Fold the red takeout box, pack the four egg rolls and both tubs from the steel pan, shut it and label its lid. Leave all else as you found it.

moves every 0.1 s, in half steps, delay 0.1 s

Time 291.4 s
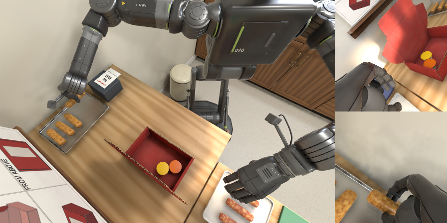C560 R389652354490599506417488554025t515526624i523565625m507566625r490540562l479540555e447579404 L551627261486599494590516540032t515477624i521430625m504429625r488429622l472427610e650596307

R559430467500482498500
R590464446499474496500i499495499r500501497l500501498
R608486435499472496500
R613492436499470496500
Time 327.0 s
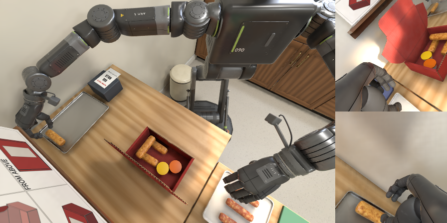C560 R375646309493599489444487418034t515522624i524571625m506571625r490540566l479539560e446586388 L551627261486599493590516540032t515477624i521430625m504429625r488429622l472427610e650596307

hold
hold
hold
R506498497
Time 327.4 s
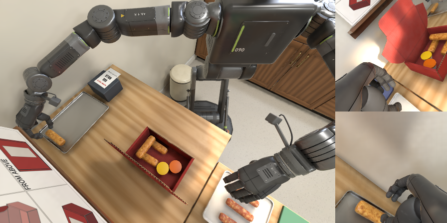C560 R375646309492599489444487418034t515522624i524571625m506571625r490540566l479539560e446586388 L551627261486599493590516540032t515477624i521430625m504429625r488429622l472427610e650596307

hold
hold
R504496501
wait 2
R507526503489498508500t500494500i500506500m500507500
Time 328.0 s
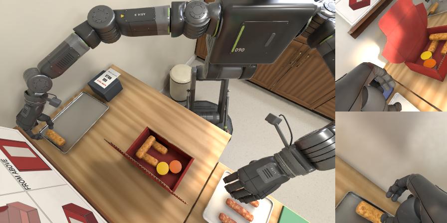C560 R376646309492599489444487418034t515522624i524571625m506571625r490540566l479539560e446586388 L551627261486599494590516540032t515477624i521430625m504429625r488429622l472427610e650596307

R509552507480498514500
R506558511486500511500
R502544510493502505500i500502500
R503524504
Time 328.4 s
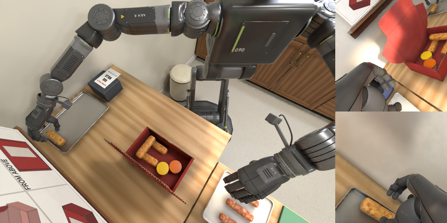C560 R376655309486597480446476419045t515517624i524576625m506577625r490540566l479539560e446586390 L551627261486599493590516540032t515477624i521430625m504429625r488429622l472427610e650596307

hold
hold
hold
hold
